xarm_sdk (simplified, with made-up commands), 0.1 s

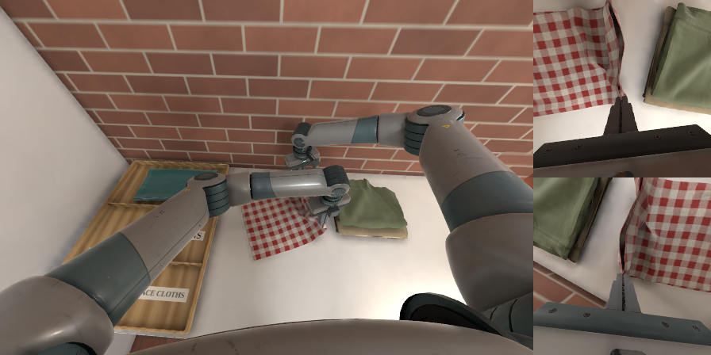R 652 -224 896, 2 -11 -99, -19 98 -11, 3. L 442 -260 902, 2 -10 -99, 19 -98 10, 3. Base. Head -7 51. Camera 133 -12 1577, 63 -7 -78, -11 -99 0
right.set_servo_cartesian([651.9, -223.8, 895.8, -173.8, -0.1, -169.1])
right.set_gripper_position(18)
left.set_servo_cartesian([441.6, -259.8, 901.7, 174.2, 0.1, 10.8])
left.set_gripper_position(17)
base.move(0.0, 0.0, 0.0)
head.move(-6.5, 50.6)

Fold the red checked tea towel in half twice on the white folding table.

right.set_servo_cartesian([646.7, -201.0, 907.5, -173.8, -0.1, -169.1])
right.set_gripper_position(39)
left.set_servo_cartesian([437.6, -234.2, 913.5, 174.1, 0.1, 10.8])
left.set_gripper_position(0)
base.move(0.2, 0.0, 0.0)
